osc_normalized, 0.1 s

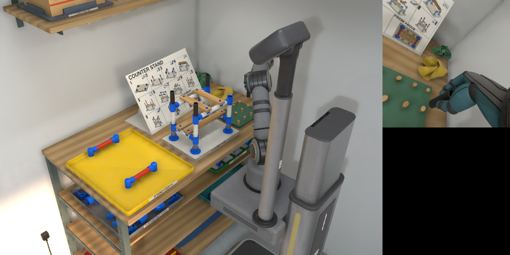R 446 -425 127, -1 0 -100, 90 -43 0, 12, tips 12 26 105, 18 50 106, 4 51 105. Base. Camera -541 1062 1097, 56 -60 -57, -73 -68 0

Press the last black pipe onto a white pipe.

[0.031, 0.093, 0.101, -0.001, 0.000, -0.057, 1.00, 0.000, 0.000, 0.000, 0.000, 0.000, 0.000, 0.000, 0.000, 0.000, 0.000, 0.000, 0.000]
